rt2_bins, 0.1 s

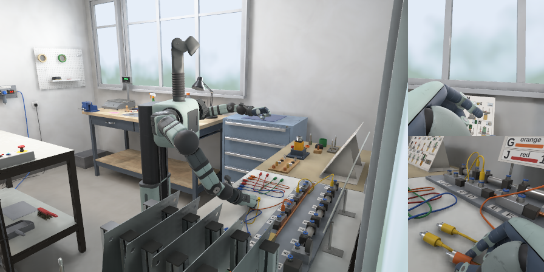R 460 -144 10, -8 68 -73, 99 16 4, 2, tips 16 28 105, 14 48 106, 5 36 60, -8 34 53. L 447 381 320, 55 -72 -42, -82 -36 -45, 16, tips 13 -19 105, 13 -60 106, 5 -36 62, -8 -34 56. Base. Camera 671 -1313 632, -33 91 -25, 94 34 -1

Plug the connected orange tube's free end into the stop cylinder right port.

0 128 128 128 128 128 128 255 128 128 128 128 128 128 128 128 127 128 128 128 128 128 128 128 128 128 204 128 128 128 128 128 128 128 128 128 128 128 128 128 128 128
